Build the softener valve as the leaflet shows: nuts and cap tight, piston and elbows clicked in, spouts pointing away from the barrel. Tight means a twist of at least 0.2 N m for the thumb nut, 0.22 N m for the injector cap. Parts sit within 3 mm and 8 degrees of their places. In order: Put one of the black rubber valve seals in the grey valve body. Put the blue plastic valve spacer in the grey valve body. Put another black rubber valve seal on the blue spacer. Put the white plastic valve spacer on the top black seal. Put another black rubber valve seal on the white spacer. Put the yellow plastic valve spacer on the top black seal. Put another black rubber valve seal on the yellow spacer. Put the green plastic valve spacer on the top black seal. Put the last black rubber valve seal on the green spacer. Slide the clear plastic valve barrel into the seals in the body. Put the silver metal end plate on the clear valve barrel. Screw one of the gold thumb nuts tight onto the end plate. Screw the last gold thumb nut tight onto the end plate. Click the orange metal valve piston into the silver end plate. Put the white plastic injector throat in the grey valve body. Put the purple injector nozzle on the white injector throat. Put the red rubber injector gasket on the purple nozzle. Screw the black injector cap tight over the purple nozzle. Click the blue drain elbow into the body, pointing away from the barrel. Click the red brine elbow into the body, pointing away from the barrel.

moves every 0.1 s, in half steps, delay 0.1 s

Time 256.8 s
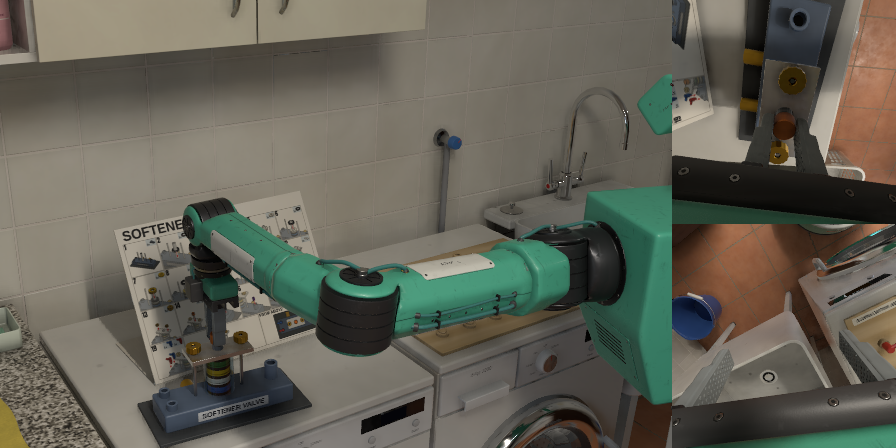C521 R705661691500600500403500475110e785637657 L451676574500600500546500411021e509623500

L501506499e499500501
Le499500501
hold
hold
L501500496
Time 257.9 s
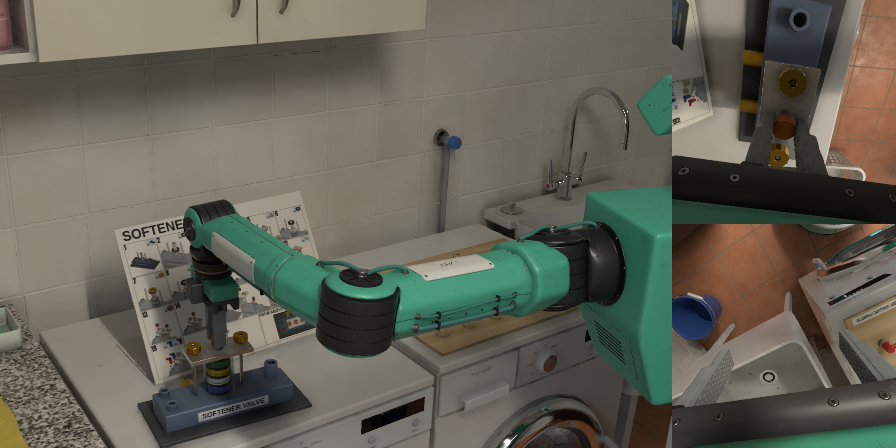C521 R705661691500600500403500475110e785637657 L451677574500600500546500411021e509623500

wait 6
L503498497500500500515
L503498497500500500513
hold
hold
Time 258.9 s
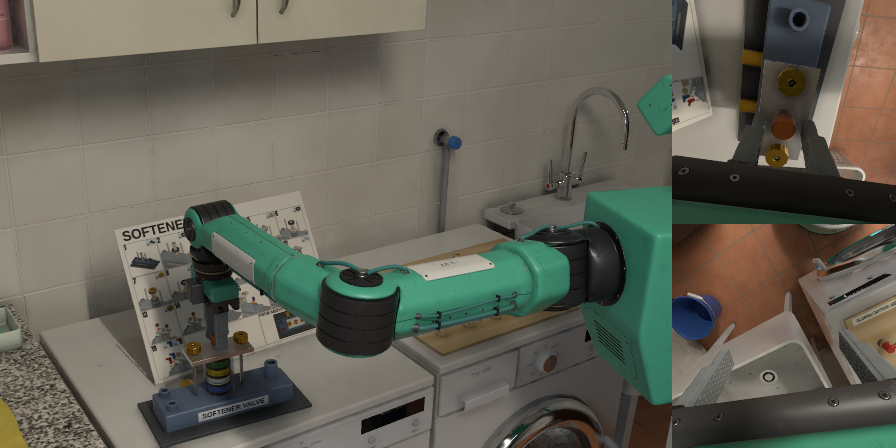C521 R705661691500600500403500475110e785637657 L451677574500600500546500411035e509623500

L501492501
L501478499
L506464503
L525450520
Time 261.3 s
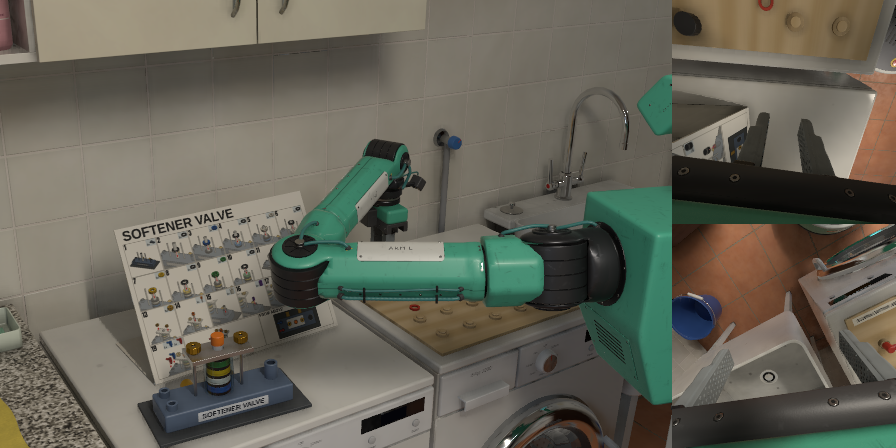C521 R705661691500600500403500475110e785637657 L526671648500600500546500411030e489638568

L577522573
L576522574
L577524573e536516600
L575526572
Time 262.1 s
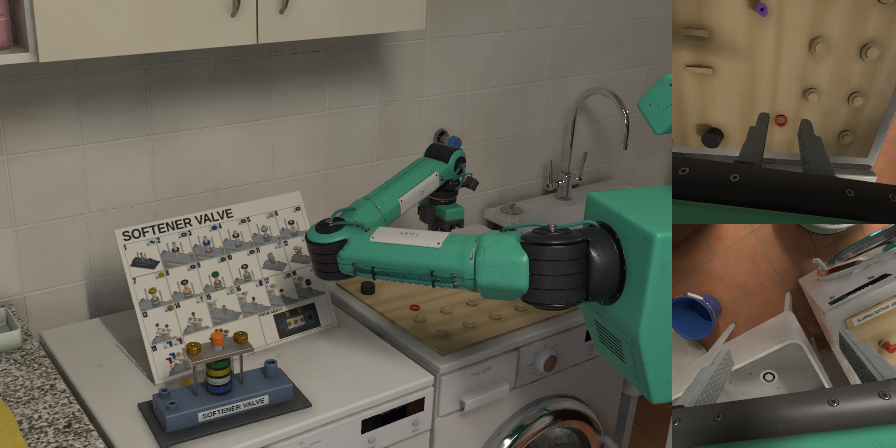C521 R705661691500600500403500475110e785637657 L562683683500600500546500411030e505647612

L574532573
L571534570
L571536570
L567538566
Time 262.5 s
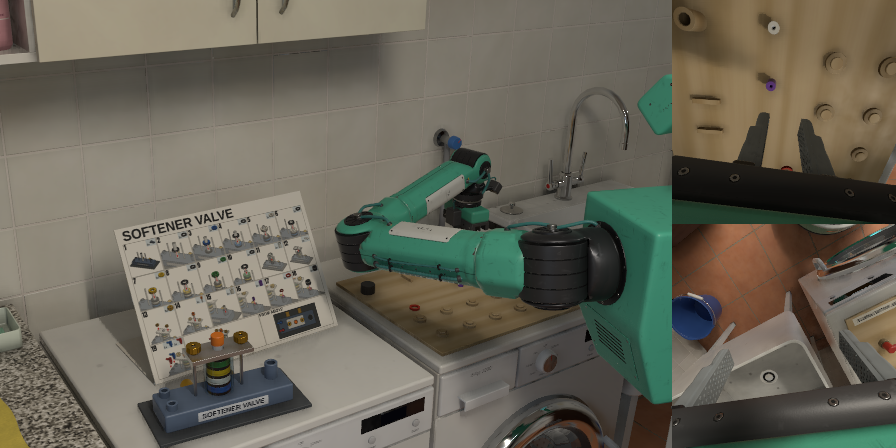C521 R705661691500600500403500475110e786637657 L579690699500600500546500411030e519651629

L558536558
L542528543
L524518524
L508506510501500499500
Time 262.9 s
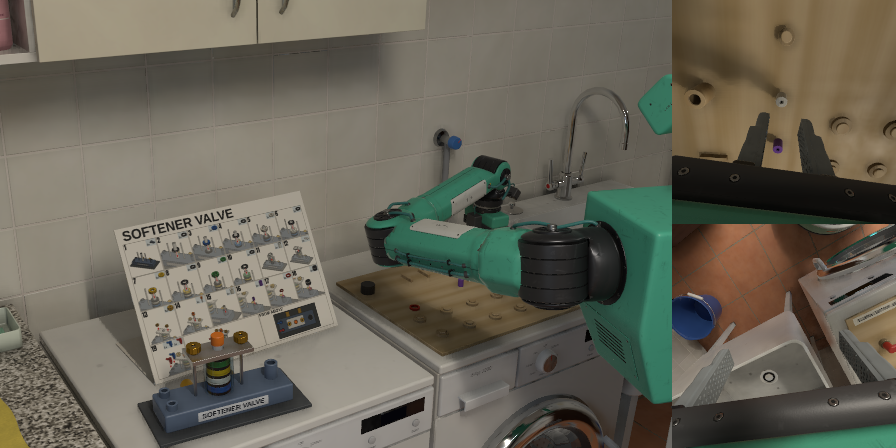C521 R706661691500600500403500475110e786637657 L592698712499600499546500411030e532653640

L500500500
hold
hold
L499498499
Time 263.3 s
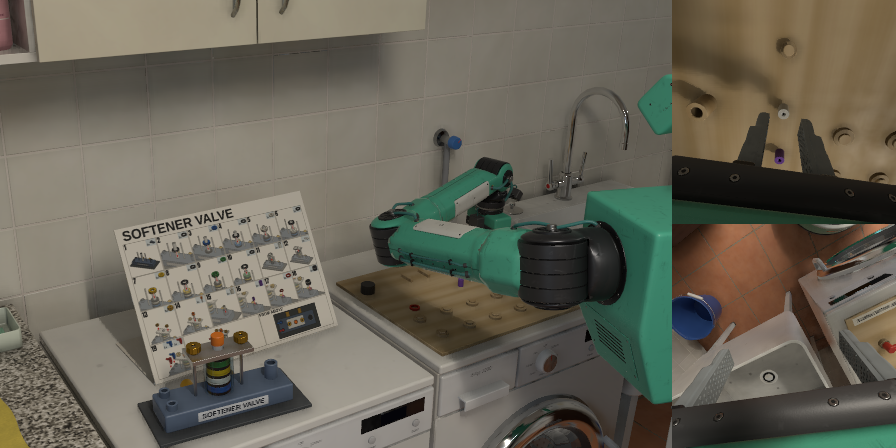C521 R705661691500600500403500475110e786637657 L593699713500600500546500411030e534654641

hold
L497504497
L498512496
L498522496
L499530499
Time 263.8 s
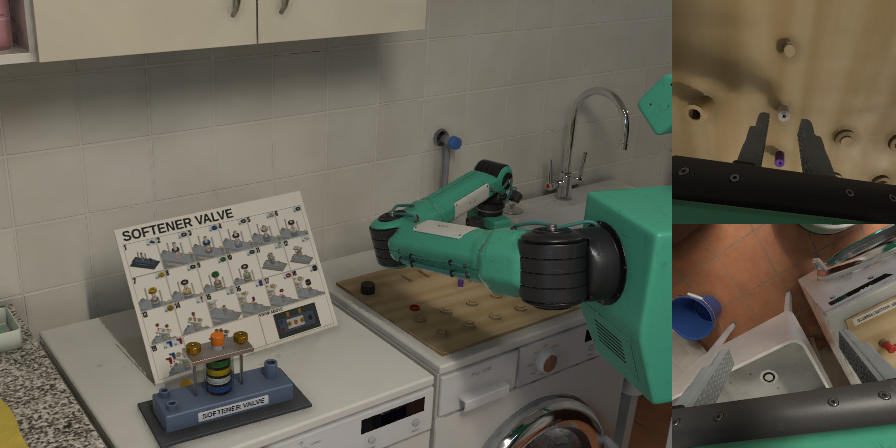C521 R706661691500600500403500475110e786637657 L593701713500600500546500411030e534654641

L499530499
L499520499
L499510499
L500502497
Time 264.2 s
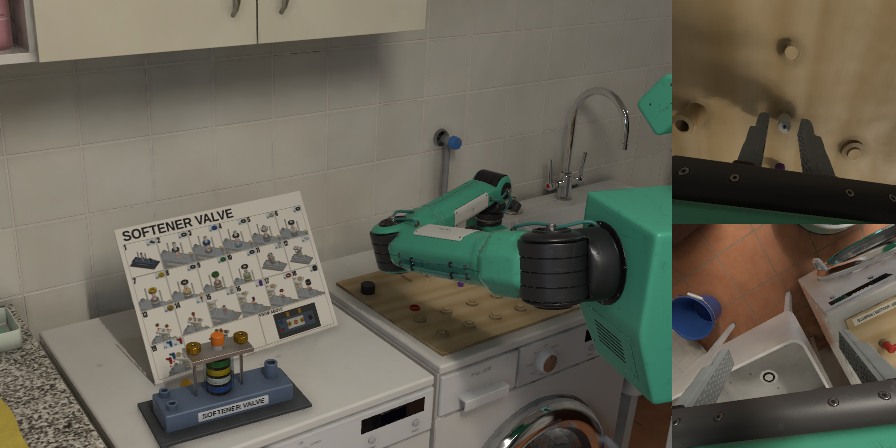C521 R705661691500600500403500475110e786637657 L593707713500600500546500411030e534657640

hold
L498498496500500500470
L497498497
hold
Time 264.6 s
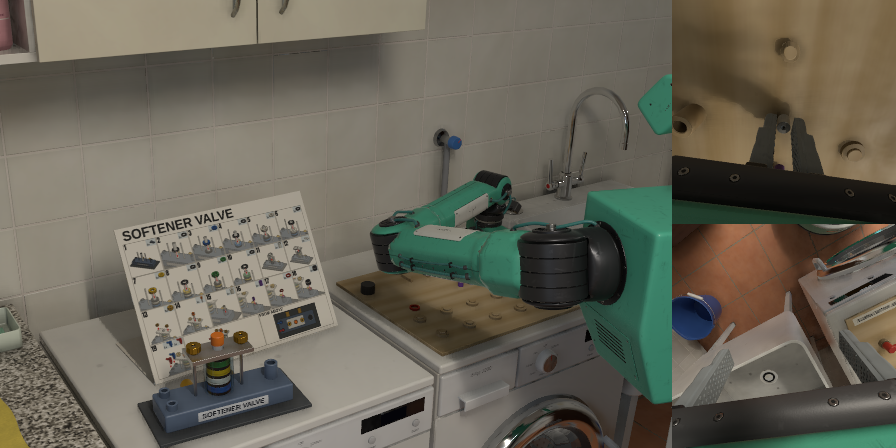C521 R705661691500600500403500475110e786637657 L593707713500600500546500411013e534657640

hold
L500494497
L497484494
L490468488
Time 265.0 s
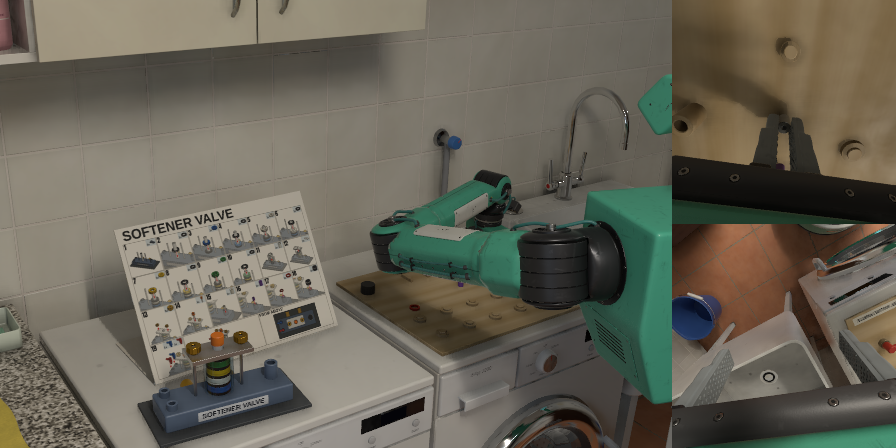C521 R705661691500600500403500475110e786637657 L593707713500600500546500411012e534657640

L472452469
L454442450
L440444435
L433454425
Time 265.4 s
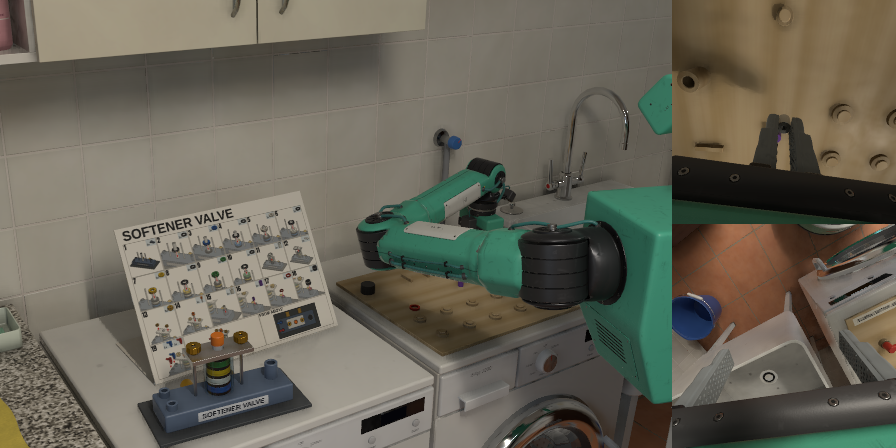C521 R705661691500600500403500475110e786637657 L586696706500600501546501411012e527653636

L431462421
L430468423
L427472420
L427476420
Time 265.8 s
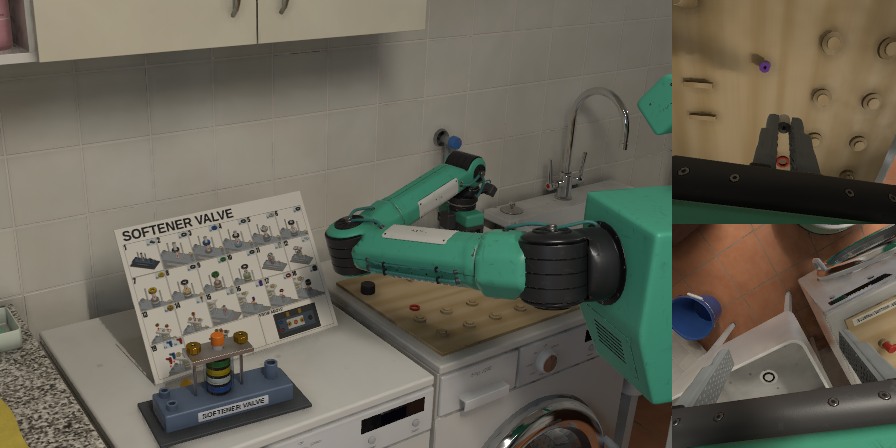C521 R705661691500600500403500475110e786637657 L573689692500600501546501411012e512650622

L428478418
L428482418
L427484420
L427486420
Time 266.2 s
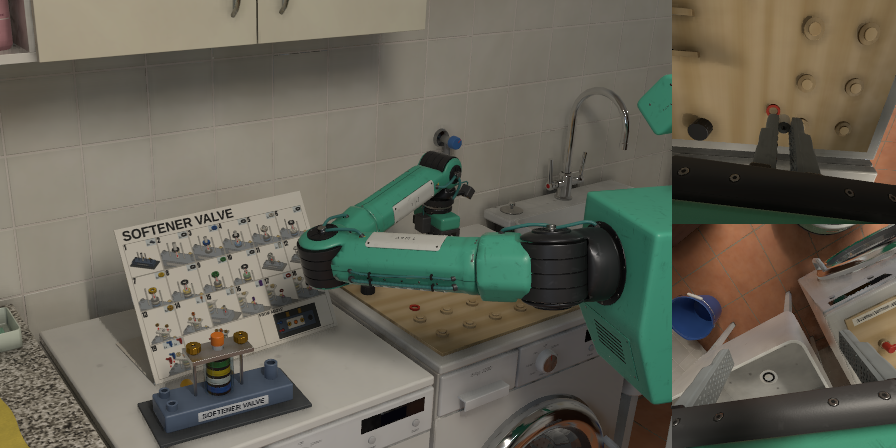C521 R705661691500600500403500475110e786637657 L557684675500600501546501411012e499647602

L425486418
L427488417
L428490418
L427490420
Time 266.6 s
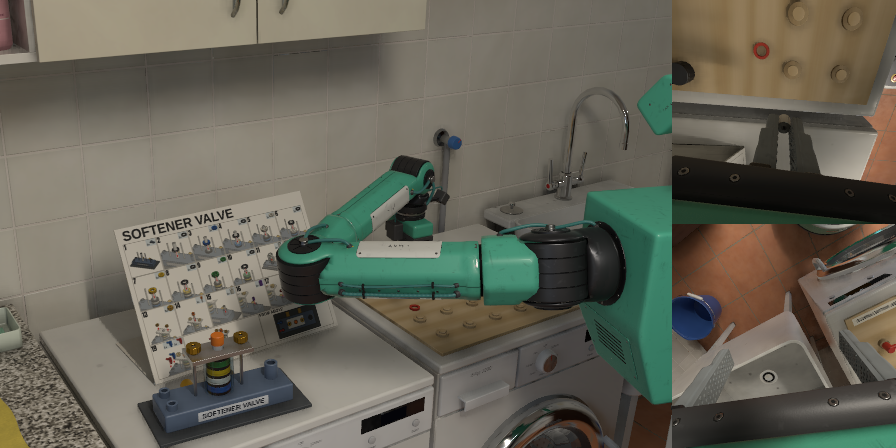C521 R705661691500600500403500475110e786637657 L539681655500600500546500411012e491643579

L428492421
L428494421
L430494420
L428496418
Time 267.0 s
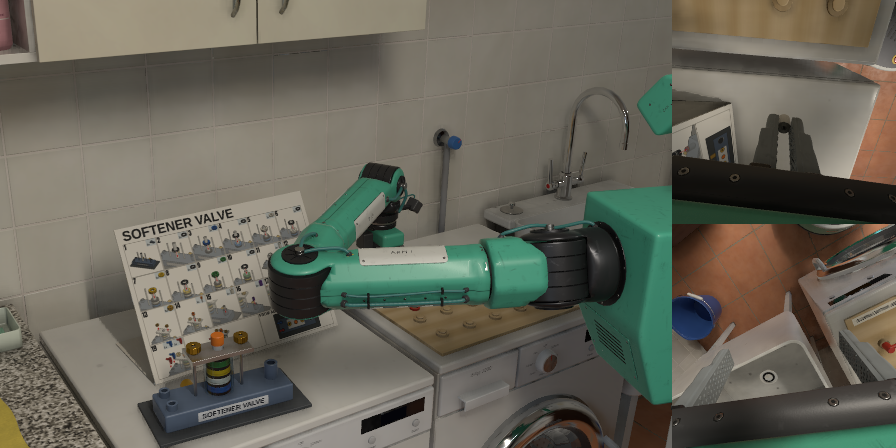C521 R705661691500600500403500475110e785637657 L522680638500600500546500411012e489637554

L427498420
L427498420
L428500421e530466408
L428502421e533474416
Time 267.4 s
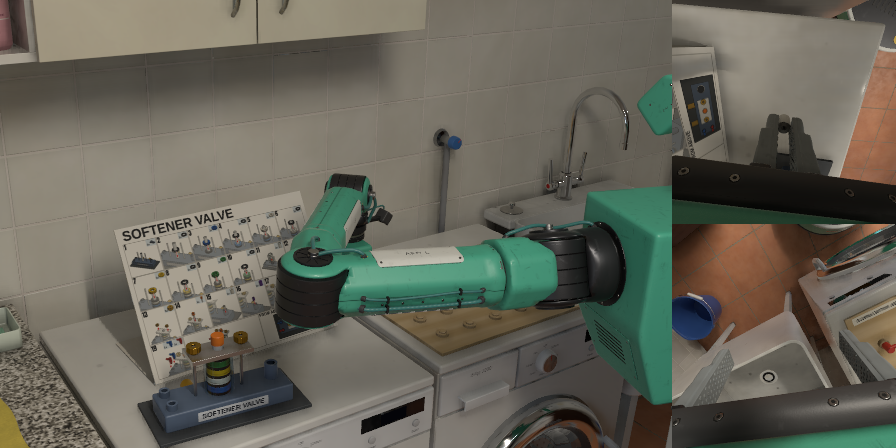C521 R705661691500600500403500475110e785637657 L506680621500600500546500411012e493628530

L428502421e536472422
L430504420e538470429
L428506421e537472439
L430508423501500501500e536480446
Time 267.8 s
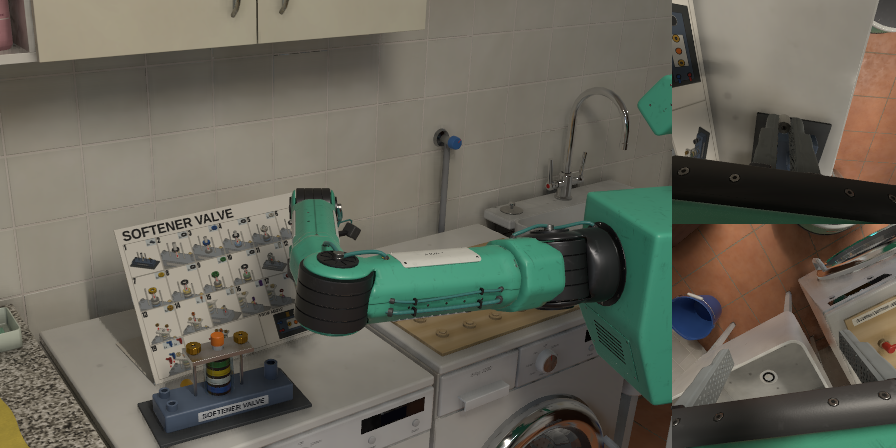C521 R705661691500600500403500475110e785637657 L490681603500600500546500411012e502622512

L433512425
L439514433
L455512451
L473506470
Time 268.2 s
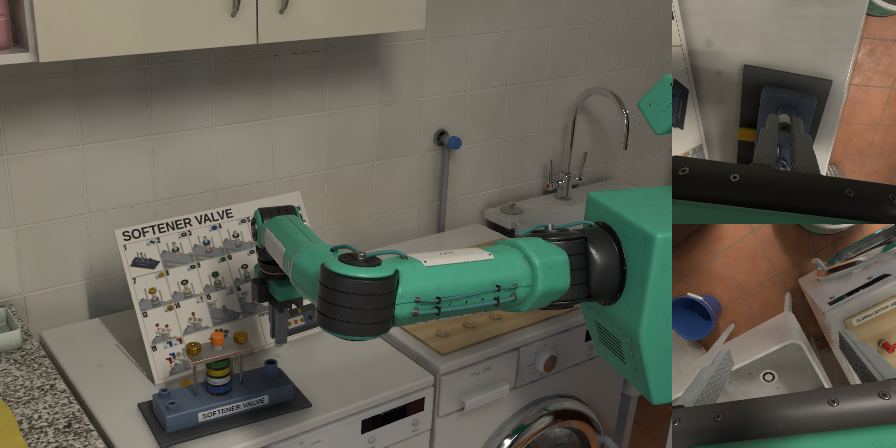C521 R705661691500600500403500475110e785637657 L476684588500600500546500411012e509617502

L489502485
hold
hold
hold
hold
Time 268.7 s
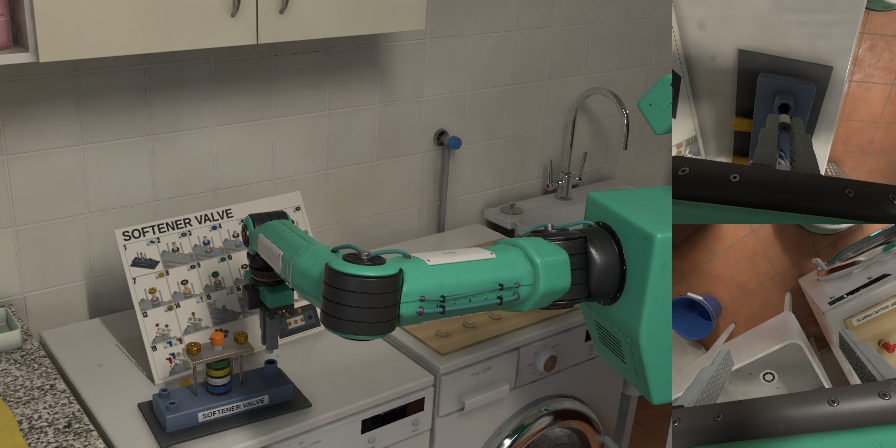C521 R705661691500600500403500475110e785637657 L473685586500600500546500411012e510617500

L503502500
L504506501
L503508500
L501508499
L501508499
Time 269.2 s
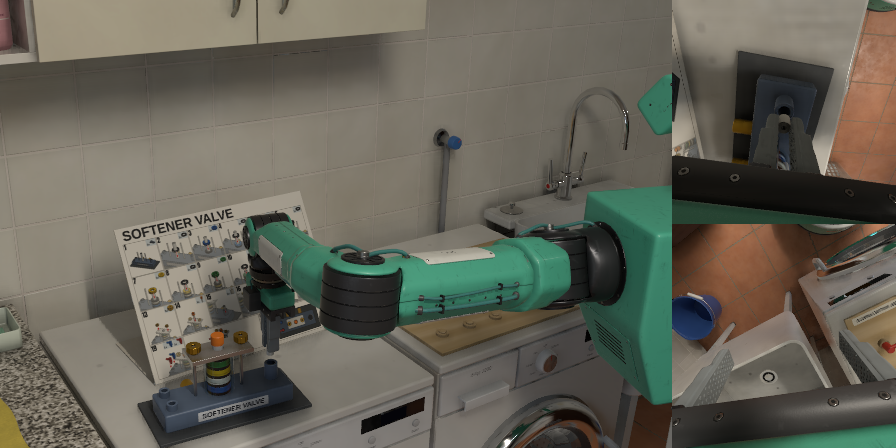C521 R705661691500600500403500475110e785637657 L474686586500600500546500411012e510617500

L501508499
L501508499
L503508497
L503508497
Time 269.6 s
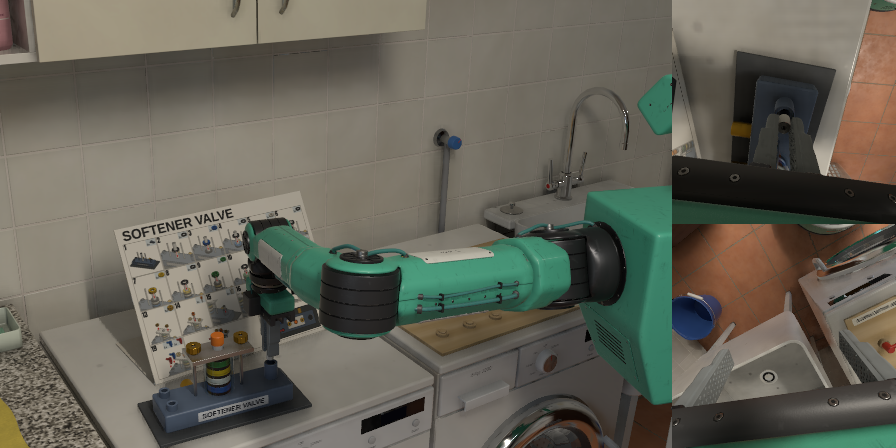C521 R705661691500600500403500475110e785637657 L474689586500600500546500411012e510617501

L501506499
L501506501
L501508499
L501508499
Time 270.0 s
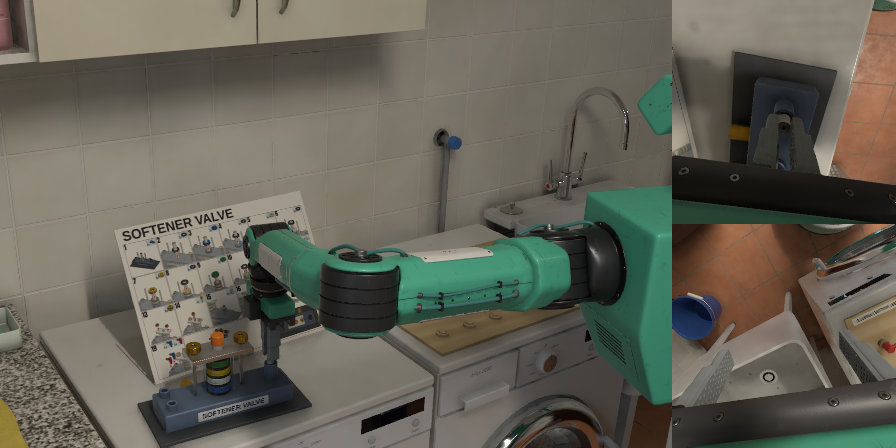C521 R705661691500600500403500475110e785637657 L474691586500600500546500411012e509617501

L501508499
L501508499
L501506499
hold
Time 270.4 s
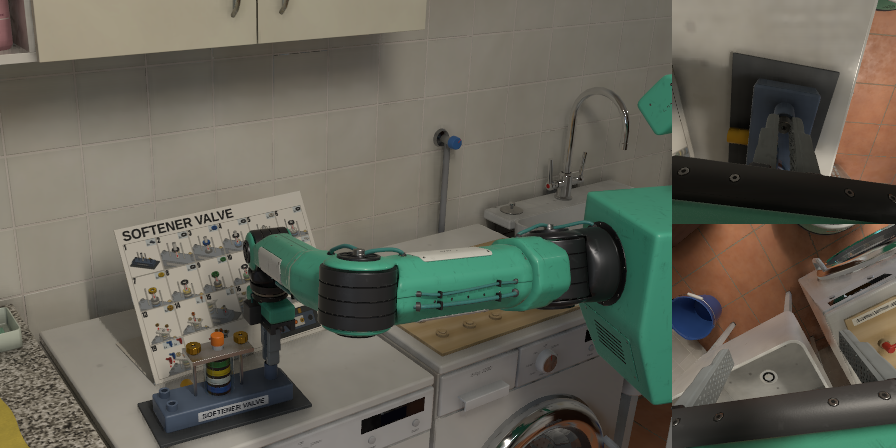C521 R705661691500600500403500475110e785637657 L474693586500600500546500411012e509617501

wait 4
L500500497
hold
hold
L500500497500498500514
Le497508503
L500500497500500500500
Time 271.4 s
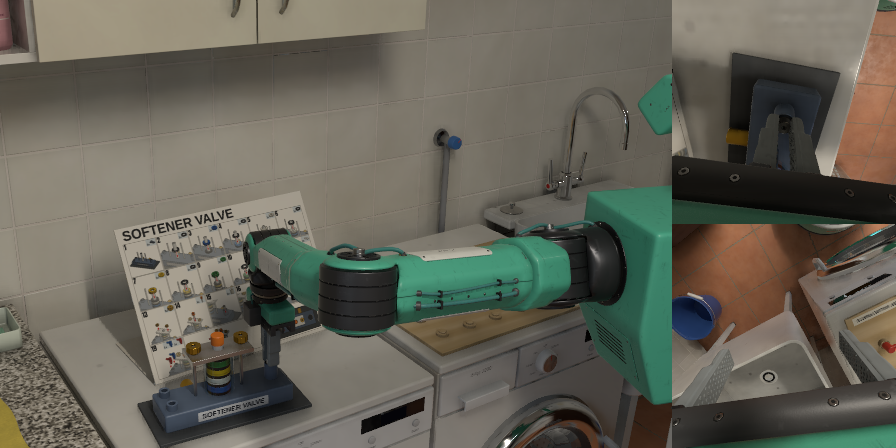C521 R705661691500600500403500475110e785637657 L474693586500600500546500411013e509617501

hold
hold
L504488501
L506474503500500500504
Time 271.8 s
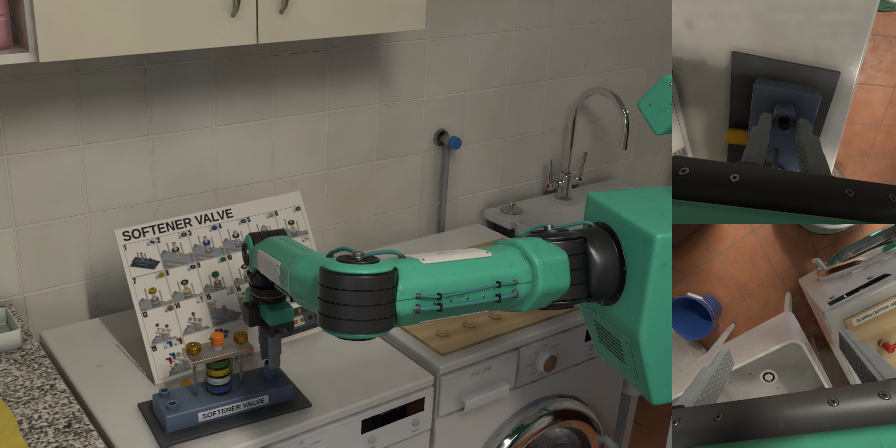C521 R705661691500600500403500475110e785637657 L473693586500600500546500411026e509617501

L521464519
L543456545
L560460565
L569470576e465524547
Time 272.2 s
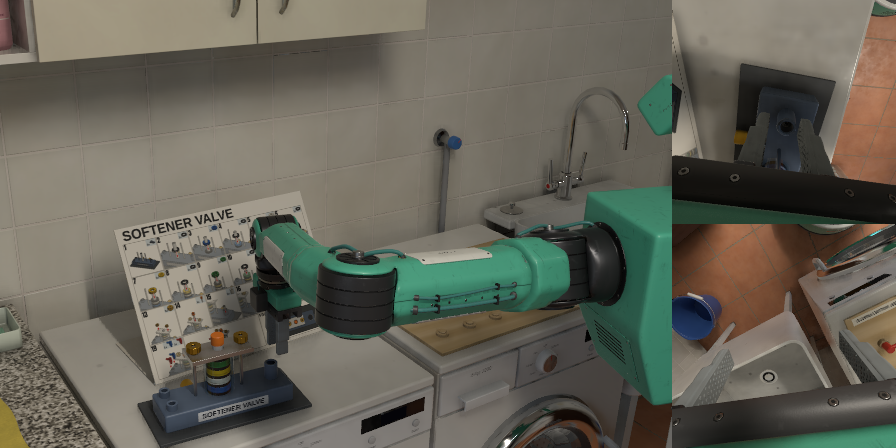C521 R705661691500600500403500475110e785637657 L478686591500600500546500411030e508618503

L573482580
L575488582
L576494580
L574496579
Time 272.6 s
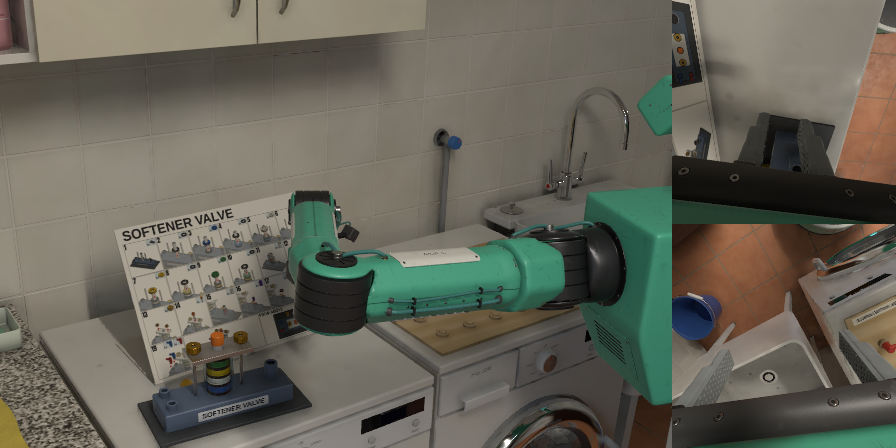C521 R705661691500600500403500475110e785637657 L493682609500600500546500411030e500623515

L573498580
L575502582
L575504582
L575504582
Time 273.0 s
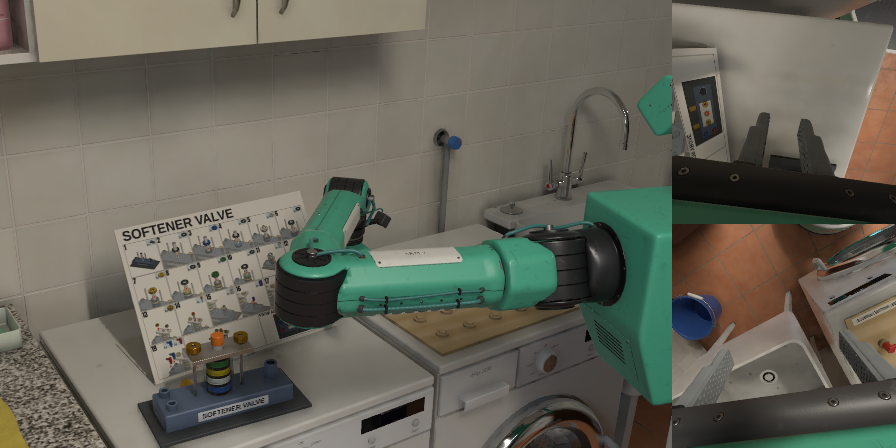C521 R705661691500600500403500475110e785637657 L510682626500600500547500412030e492630534

L573506580500500500500e486536617
L573508580e494534616
L573508580
L573512580
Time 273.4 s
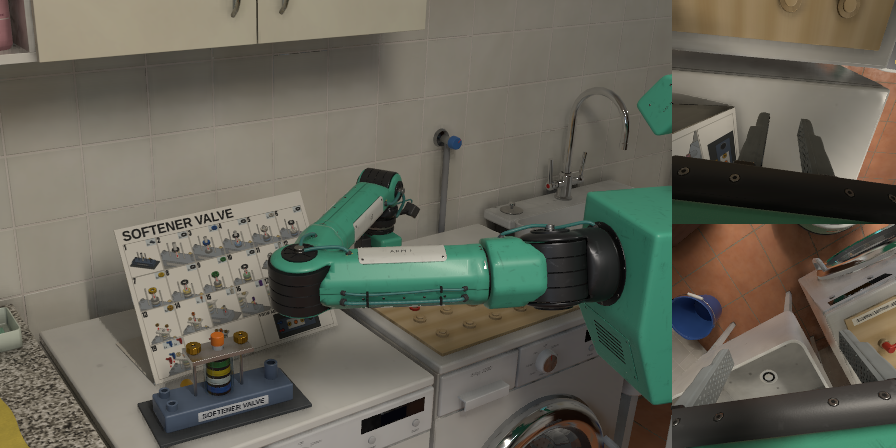C521 R705661691500600500403500475110e785637657 L524684643500600500547500412030e489639559

L572512582
L572512582
L573514580
L573516580e539516609
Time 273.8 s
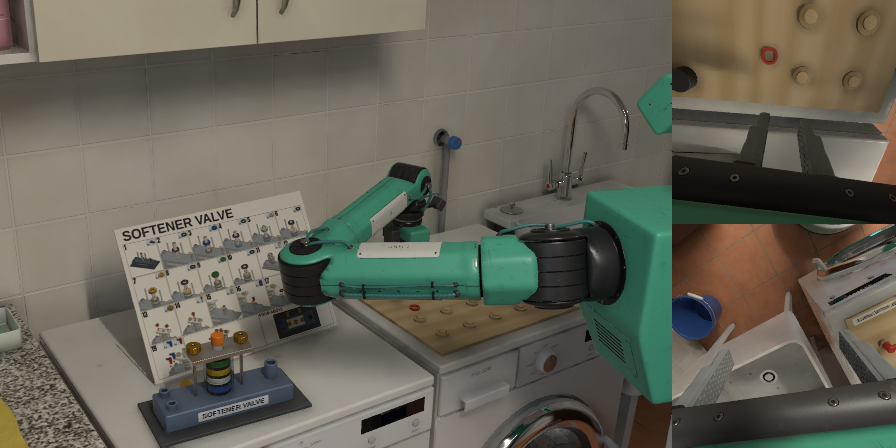C521 R705661691500600500403500475110e785637657 L542687663500600500547500412030e493646584

L573516580e543516601
L572516579e551516601
L572520579
L570522580
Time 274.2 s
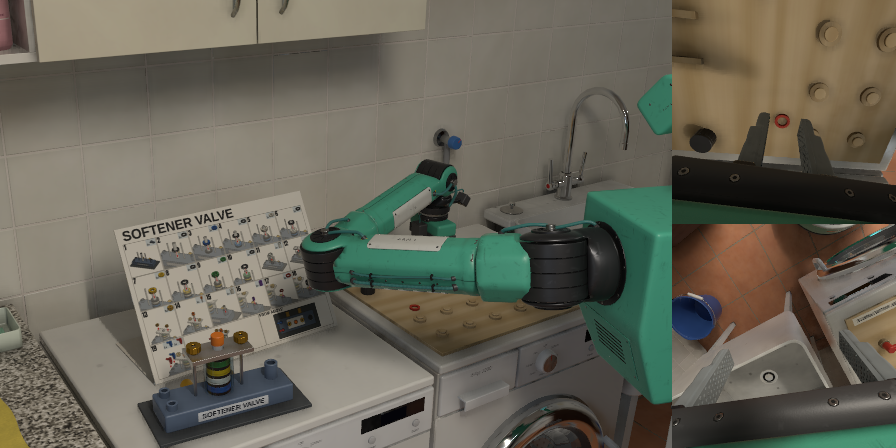C521 R705661691500600500403500475110e785637657 L558691681500600499547500412030e502650607

L569524576
L564526572
L552522558
L534516539
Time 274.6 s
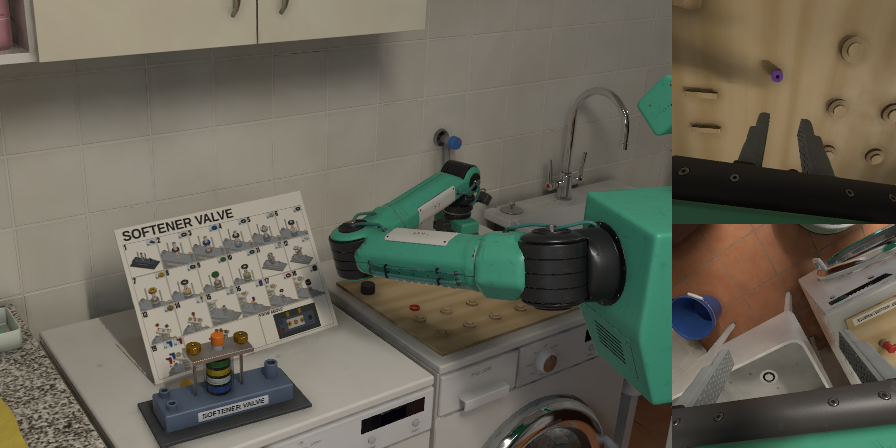C521 R705661691500600500403500475110e785637657 L573697698500600499547500412030e516653625

L515508519
L504502504
hold
hold
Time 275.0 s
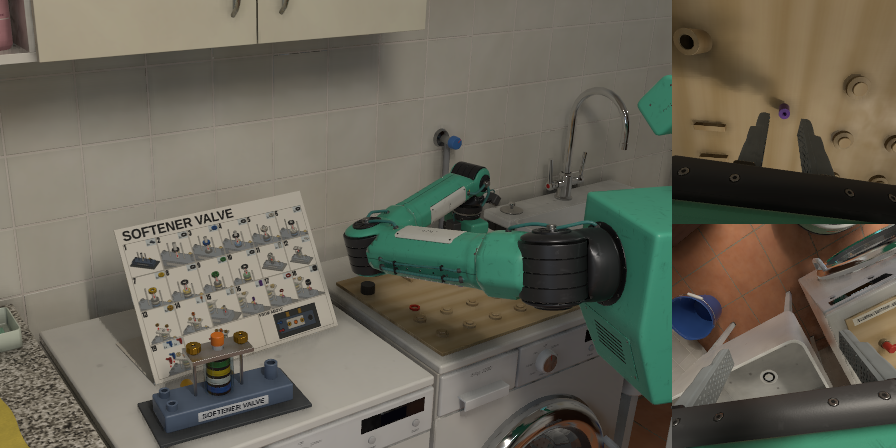C521 R705661691500600500403500475110e786637657 L578699704500600500547500412030e521654630

hold
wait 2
L497498497
hold
L497498497
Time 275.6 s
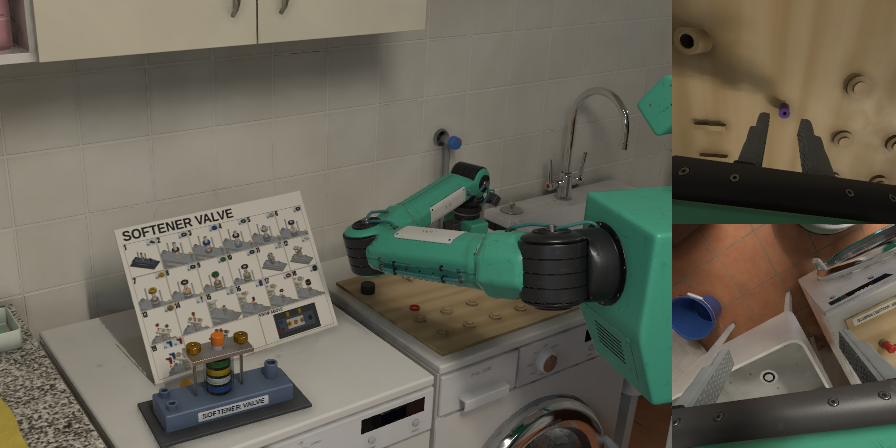C521 R705661691500600500403500475110e786637657 L578699704500600500547500412030e521654630

hold
hold
L500508497
L500518497
L500526497
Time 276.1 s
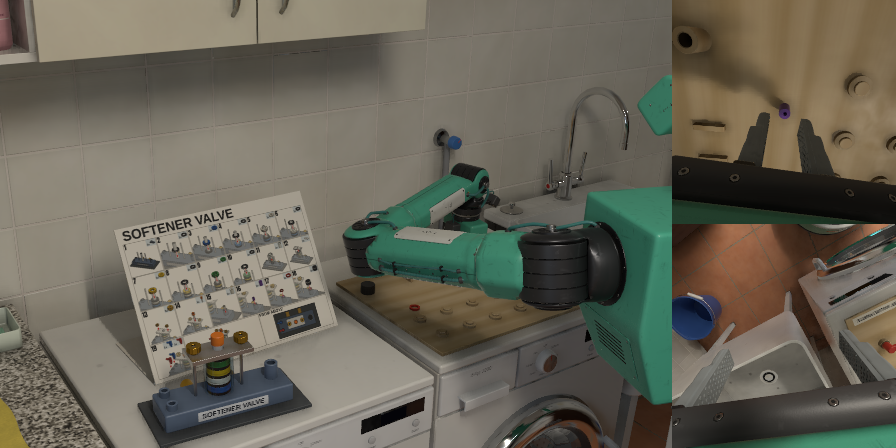C521 R705661691500600500403500475110e786637657 L578701704500600500547500412030e521654630

L500532497
L499526499
L499516499
hold
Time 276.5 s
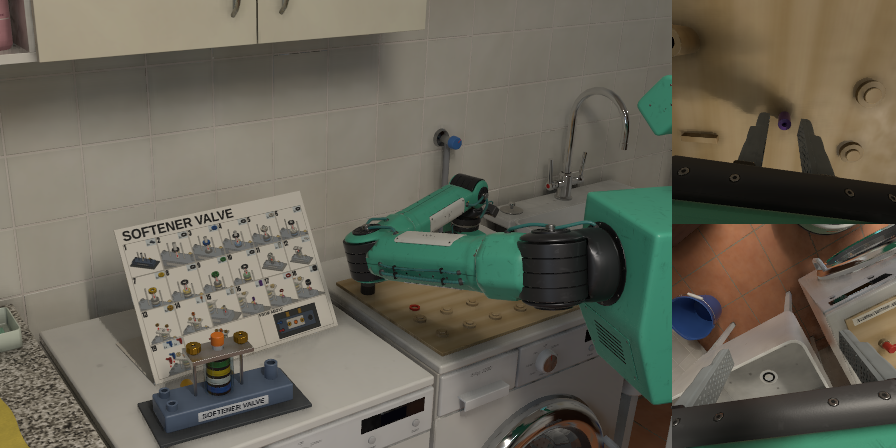C521 R705661691500600500403500475110e786637657 L578706704500600500547500411030e521657629

hold
L500498497500500500470
hold
hold
